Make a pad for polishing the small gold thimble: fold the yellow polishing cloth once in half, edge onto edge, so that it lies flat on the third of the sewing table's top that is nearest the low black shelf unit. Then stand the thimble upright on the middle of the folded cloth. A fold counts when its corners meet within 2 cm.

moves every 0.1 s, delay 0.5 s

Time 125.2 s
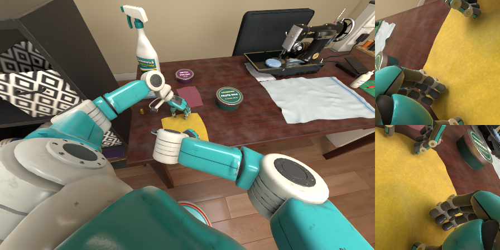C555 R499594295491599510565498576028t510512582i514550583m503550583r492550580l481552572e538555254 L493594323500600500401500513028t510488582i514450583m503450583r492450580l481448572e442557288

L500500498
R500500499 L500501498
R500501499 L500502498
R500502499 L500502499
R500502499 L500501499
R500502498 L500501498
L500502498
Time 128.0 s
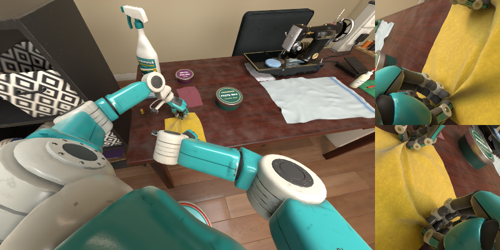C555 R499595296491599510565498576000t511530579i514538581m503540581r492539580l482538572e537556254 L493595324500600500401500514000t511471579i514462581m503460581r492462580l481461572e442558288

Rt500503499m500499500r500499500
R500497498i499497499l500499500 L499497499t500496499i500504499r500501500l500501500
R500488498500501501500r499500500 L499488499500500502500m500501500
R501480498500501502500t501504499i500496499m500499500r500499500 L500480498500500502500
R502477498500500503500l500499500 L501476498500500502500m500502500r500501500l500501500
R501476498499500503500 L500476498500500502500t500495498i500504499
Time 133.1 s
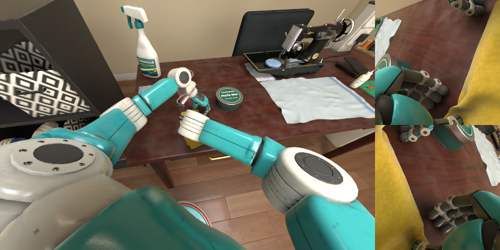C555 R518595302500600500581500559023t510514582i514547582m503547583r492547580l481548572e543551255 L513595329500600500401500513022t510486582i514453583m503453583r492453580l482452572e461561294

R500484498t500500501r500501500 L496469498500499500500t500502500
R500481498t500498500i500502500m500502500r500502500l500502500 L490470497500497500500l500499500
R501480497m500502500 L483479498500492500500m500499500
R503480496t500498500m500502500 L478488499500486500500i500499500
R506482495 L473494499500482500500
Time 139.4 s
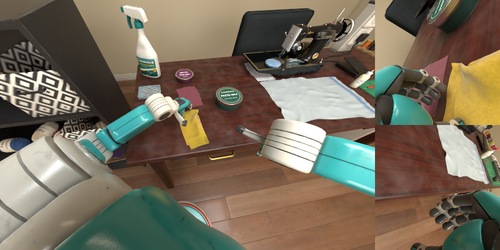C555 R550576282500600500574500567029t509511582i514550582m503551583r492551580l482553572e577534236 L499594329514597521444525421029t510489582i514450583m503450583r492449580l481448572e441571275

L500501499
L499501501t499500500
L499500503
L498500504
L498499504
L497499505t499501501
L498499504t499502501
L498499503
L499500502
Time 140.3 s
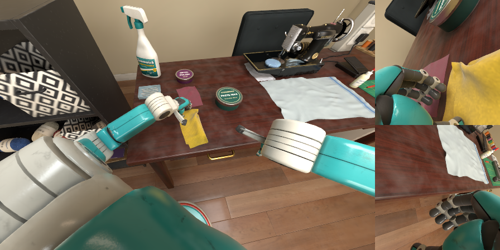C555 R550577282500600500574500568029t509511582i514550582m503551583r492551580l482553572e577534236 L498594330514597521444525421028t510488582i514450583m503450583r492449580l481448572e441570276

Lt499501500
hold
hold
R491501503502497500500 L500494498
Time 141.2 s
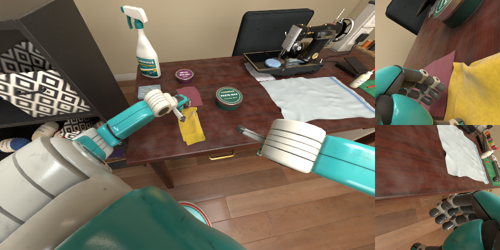C555 R549577283500600501573499569029t509511582i514550582m503551583r492551580l482553572e576534236 L497593332514597521444525421030t509489583i514450583m503450583r492449580l481448572e441569277

R463506514506487500500 L501499495500518500500
R464506514507488500500 L501499495501517499500
R468506512506490499500 L501499495501517499500
R472506510505491499500 L501499495500517499500
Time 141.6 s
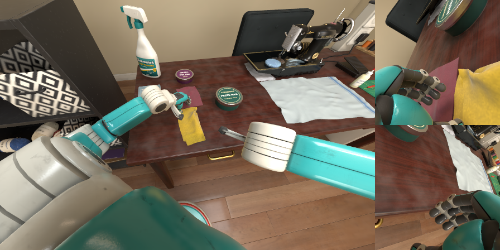C555 R538579287501600507563494577029t509511582i514550582m503551583r492551580l482553572e569537244 L498590332518597519435526429030t509489582i514450583m503450583r492449580l481448572e437565279

R476506509505493499500e482513508 L502499495500517499500
R477507509505494499500e483519505 L502500495500517499500
R477507508505494499500e482519504 L502500495500517500500
R477507508504494499500e482519502 L502499495501518500500
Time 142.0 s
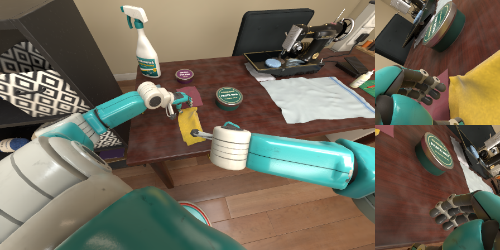C555 R522581294500599516549486586029t509511582i514550582m503551583r492551580l482552572e560540251 L499590330523596515419527448029t510489582i514450583m503450583r492449580l481448572e435558282

R478507508504494499500e481517502 L502499495501518499500
R478507508505495499500e481513502 L502499495501518499500
R480506507504495499500e482505504 L502499495500517499500
R484505506503496499500e485499504 L501499496500516499500
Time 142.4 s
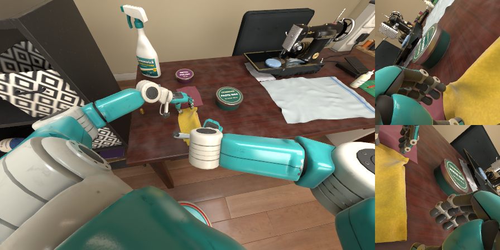C555 R512584299499597523539479590029t509511582i514550582m503551583r492551580l482552572e552546254 L499590329527596508409528469029t510489582i514450583m503450583r492449580l481448572e437558284

R491503503502498500500e491497503 L501499497501510500500
R497500500 L501499497501504500500
R500499498
hold
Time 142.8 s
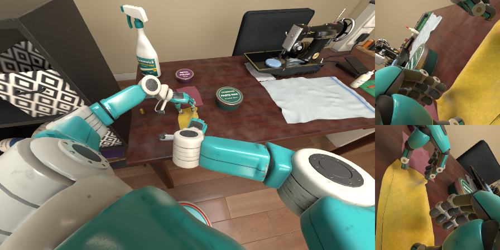C555 R502587303499596529531473591029t509511582i514550582m503551583r492551580l482552572e545551255 L500590327529596502405529494029t510489582i514450583m503450583r492449580l481448572e441560286

R500500498 L499500499
R501504499 L499502498
R501508499e498500500 L500505498
R501510499501500500500e497499501 L500506498499499501500
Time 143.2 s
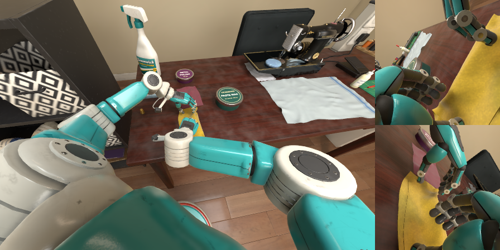C555 R499589304499595531528471591029t509511582i514550582m503551583r492551580l482552572e542550256 L501590326530595499405530506029t510489582i514450583m503450583r492449580l481448572e443560287

R501509499e497499501 L499505498
hold
R500501498 L500500498
hold
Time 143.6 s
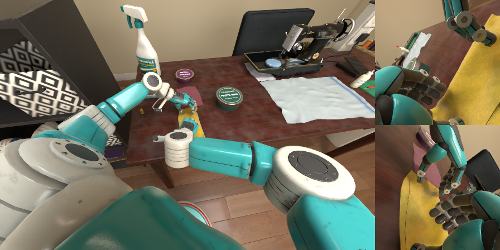C555 R499591304499595531528471591029t509511582i514550582m503551583r492551580l482552572e542550255 L501592326530595499405530505029t510489582i514450583m503450583r492449580l481448572e443561287

hold
L500499498
R499499498
R497499498
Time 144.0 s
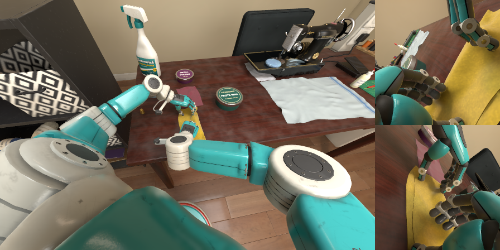C555 R499593304499595531528470591029t509511582i514550582m503551583r492551580l482552572e541550256 L500593326529596498404529505029t510489582i514450583m503450583r492449580l481448572e444561287

hold
L500500498
R500500499
L501500498
R500500499 L501500499
R501500499 L500500501
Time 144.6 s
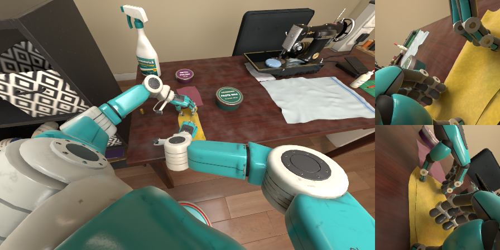C555 R498593304499595531528470591029t509511582i514550582m503551583r492551580l482552572e541550256 L500593326529596498404529505029t510489582i514450583m503450583r492449580l481448572e444561287

L499500503
R501501499t501500500 L499500504
L499500504
R500500499 L499500503t498502500
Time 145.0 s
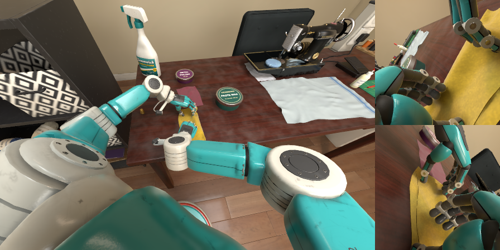C555 R498593304498595531528471591029t509511582i514550582m503551583r492551580l482552572e540550256 L501593326529596498404529505029t510488582i514450583m503450583r492449580l481448572e444562287

Rt500499500 L499500503
L500500503
Rt500498500 L500500503t497504500
L500500502
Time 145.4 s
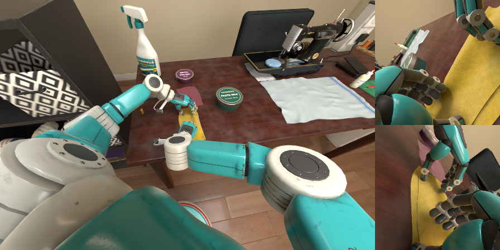C555 R498594304498595531528471591028t510512582i514550582m503551583r492551580l482552572e540551256 L500594328529596498404529505027t511487582i514450583m503450583r492449580l481448572e445562288

hold
hold
Rt499497500 Lt497505500
hold
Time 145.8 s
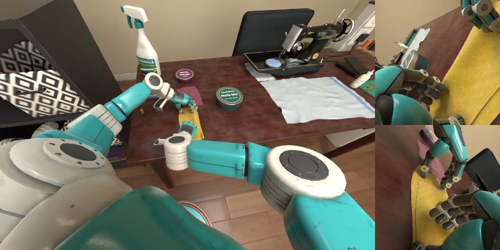C555 R498594304498595531528471591028t510513582i514550582m503551583r492551580l482552572e540551256 L500594330529596498404529505027t511487582i514450583m503450583r492449580l481448572e447562289

L500500498t496505500
R501500498t499496500 L500500497t496505500
R501500496 L500500496t496506500
R501500494 L501500494
R501501494 L501500493t498506500
R501501494 L501500493
R502501494t498494501 L501500494t501505500
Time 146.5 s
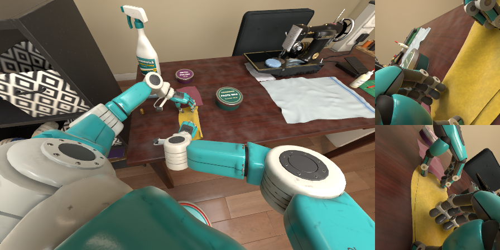C555 R498594304498595531528471591028t510513582i514550582m503551583r492551580l482552572e540551256 L500594330529596498404529505028t509487582i514450583m503450583r492449580l481448572e447562289

R502501494 L501501495t502504501
Rt498493501 L501500495t503503501
R500501497t497491501 Lt504503501
Lt504502501
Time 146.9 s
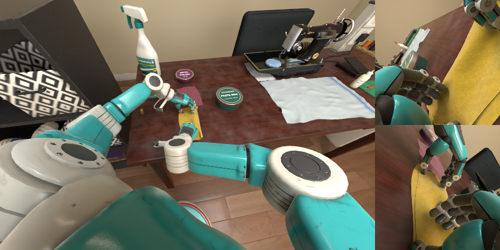C555 R498594303498595531528471591027t511514581i514550582m503551583r492551580l482552572e541551256 L500594329529596498404529505030t506489581i514450583m503450583r492449580l481448572e446562288

Rt497490501 L500501498t505502501
Rt497489500 Lt505501500
R501500498e499496502 L500499498
R501492498t497488500e502495501 L500488498t505501500
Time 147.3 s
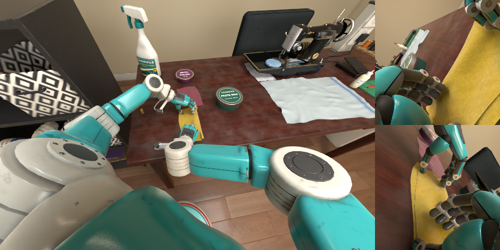C555 R499594301498595531529471591026t511515582i514550582m503551583r492551580l482552572e542551256 L501593328529596498404529505031t507490582i514450583m503450583r492449580l481448572e445562288

R500483498e504497500 L498476498
R503476497t500499500e508498499 L492475498500497501500t500499500
R508475496500500500500t502506500e512499497 L485482499499492502500t498498500
R517479492498503500500t502507500e517503494 L479489499498487504500
R526485489496505500500t502506500e522503491 L475495499498484505500t498499500
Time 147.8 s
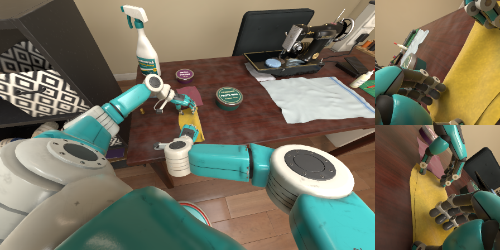C555 R499593301498595531528471591033t509507582i514550582m503551583r492551580l482552572e542549256 L500592328529596498404529505031t512491582i514450583m503450583r492449580l481448572e444561288

R533490487495507500500t501503500e526497491 L472498500498483505500
R537494485495507500500t500502500m500499500e528488491 L470499500498483506500
R538495485496507500500m500499500e528486489 L470499499498483506500
R538495485495507500500m500499500e527490485 L471499499498483506500
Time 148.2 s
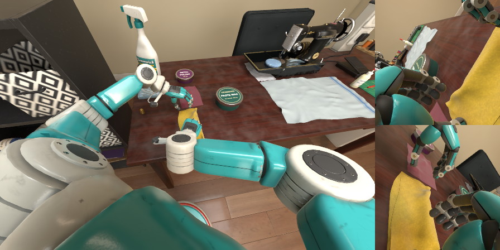C555 R502583300499595530530472591032t509508582i514550582m503551583r492551580l482552572e547549254 L495584328526597499404526494030t511489582i514450583m503450583r492449580l481448572e438555286

R537495485495507500500m500501500 L470500499498483506500
R537495485495507500500m500501500l500501500 L469499499498483506500m500499500
R537495485495507499500t500499500 L469499499498483506500
R537495485495507499500 L470499500498483506500
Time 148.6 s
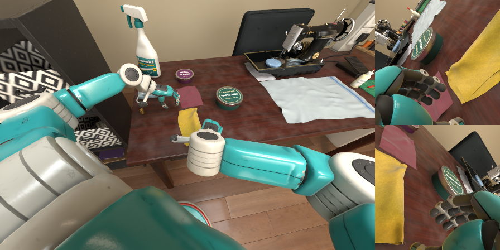C555 R517580294501597523539478590029t510511582i514550582m503550583r492551580l482552572e559546250 L482583329518598502406517469029t510489582i514450583m503450583r492449580l481448572e428545282

R537495485495507500500 L472500500498484505500
R535495486496507500500 L473502500498486504500
R528496488496505500500 L474504501499489504500
R520497491497504500500 L475506501499492503500
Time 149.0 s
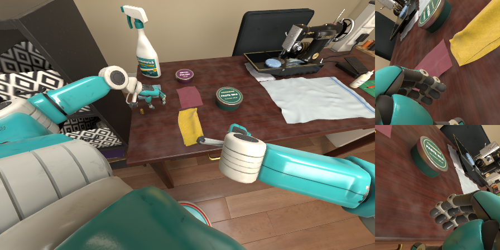C555 R533578288504599516548485586029t510511582i514550582m503551583r492551580l482552572e570543242 L469584329509600502416508447030t510489582i514450583m503449583r492449580l481448572e424547275

R511498495 L484504500500495502500
hold
hold
hold
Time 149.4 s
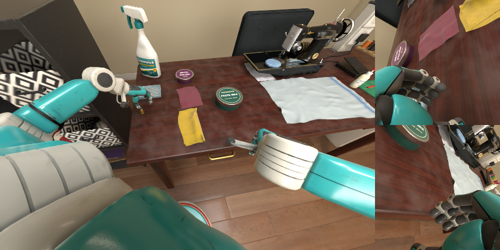C555 R548577283505600508556491582030t510511582i514550582m503551583r492551580l482553572e578540233 L456586330501600500429501429030t510489582i514450583m503449583r492449580l481448572e422550270

hold
hold
L501499498
hold
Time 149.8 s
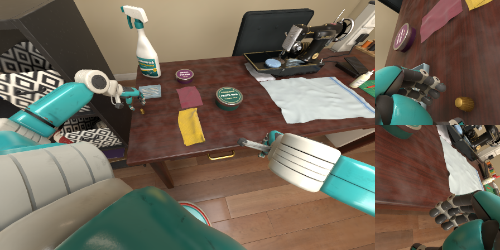C555 R550576282505600507557491582030t510511582i514550582m503551583r492551580l482553572e579539230 L453586330500600500432500427030t510489582i514450583m503449583r492449580l481448572e422550269

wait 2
L502506501t500496500i500503500m500502500r500501500l500501500
L503514502t501490498i500506499m500503499
L503517501t500497500i500503500m500502500
L501515499500500500500t500502500i500499500
L500509498
hold
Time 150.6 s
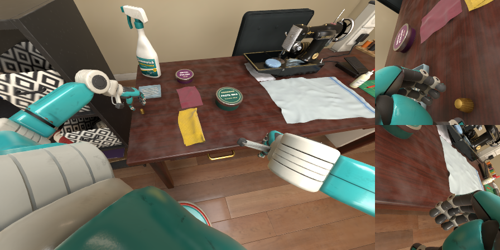C555 R550576282505600507557491582030t510511582i514550582m503551583r492551580l482553572e579539231 L454588331500600500431500427027t510488582i514451583m503450583r492449580l481448572e422550269

hold
Lt500495500i500505500m500506500r500506500l501506500
Lt500493500i500506500m500505500r500507500l501507500
Lt500493499i500504499m500502499r500507500l500507500
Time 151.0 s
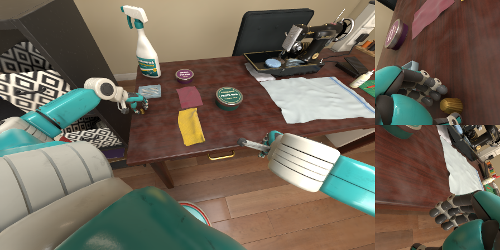C555 R550576282505600507557491582030t510511582i514550582m503551583r492551580l482553572e579539231 L454594331500600500431500427025t510486582i514452583m503451583r492450580l481449572e423551270

Lt500497500i500505500m500505500r500504500
Lt500497500i500505500m500505500r500505500l500505500
Li500504500
Lt500497501i500503500m500504500
L500499499t500497499i500502499m500501499r500505500l500505500
